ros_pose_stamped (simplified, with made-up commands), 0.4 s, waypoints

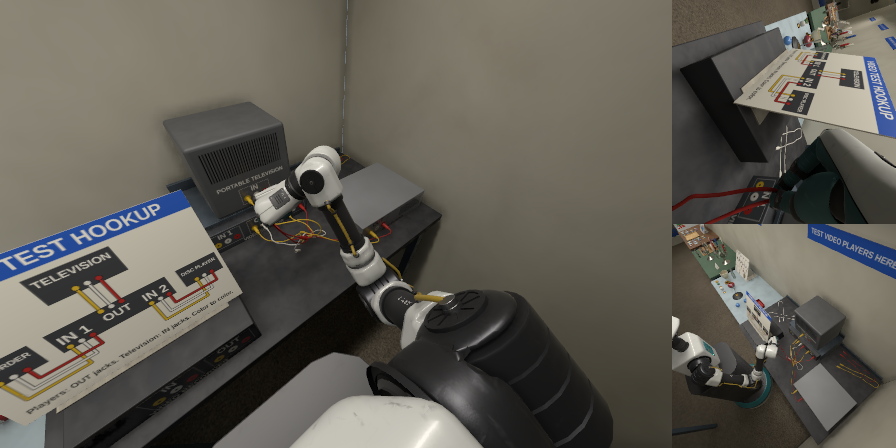R 492 -178 240, 55 3 -84, -6 100 0, 0, tips 15 43 125, 17 52 126, 7 45 63, -10 43 56, -22 42 51. Base. Head -38 45. Camera 68 -54 668, 53 -43 -73, -62 -79 1
pose: {position: {x: 0.4915, y: -0.1776, z: 0.2401}, orientation: {x: -0.031, y: 0.958, z: 0.008, w: 0.285}}
gripper: {position: 0.0000}
thumb: {thumb_x: 0.0150, thumb_y: 0.0429, thumb_z: 0.1254}
index: {index_x: 0.0167, index_y: 0.0519, index_z: 0.1258}
middle: {middle_x: 0.0066, middle_y: 0.0452, middle_z: 0.0626}
ring: {ring_x: -0.0104, ring_y: 0.0433, ring_z: 0.0557}
little: {little_x: -0.0218, little_y: 0.0418, little_z: 0.0512}
base: {forward: 0.0000, left: 0.0000, turn_left: 0.000}
head: {pan: -0.667, tilt: 0.790}

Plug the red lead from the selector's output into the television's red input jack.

pose: {position: {x: 0.4917, y: -0.1779, z: 0.2392}, orientation: {x: -0.029, y: 0.959, z: 0.008, w: 0.282}}
thumb: {thumb_x: 0.0168, thumb_y: 0.0630, thumb_z: 0.1177}
index: {index_x: 0.0204, index_y: 0.0313, index_z: 0.1167}
middle: {middle_x: 0.0066, middle_y: 0.0449, middle_z: 0.0632}
ring: {ring_x: -0.0107, ring_y: 0.0437, ring_z: 0.0554}
little: {little_x: -0.0211, little_y: 0.0409, little_z: 0.0516}
base: {forward: 0.0001, left: 0.0000, turn_left: -0.001}
